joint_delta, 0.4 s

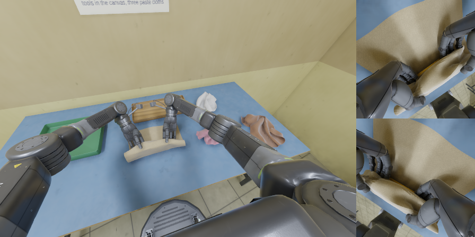R joints 61 11 -60 47 89 -109 42, 416 -58 53, -95 25 -19, 23 14 -96, 36, tips 16 16 125, 21 69 126, 4 66 126, -12 66 122, -28 61 109. L joints 73 15 -93 48 117 -96 39, 415 63 54, -95 -26 -19, -23 14 96, 38, tips 16 -15 125, 21 -69 126, 3 -66 126, -13 -65 122, -28 -61 109. Torso joints 311. Base. Camera 85 -22 600, 64 -19 -74, -27 -96 1

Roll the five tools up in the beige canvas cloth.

R521480465437536489476485t500523496i500488497m500492497r500497499l500500500 L493472502438512461482485t500480497i500511497m500505498r500501500l500500500
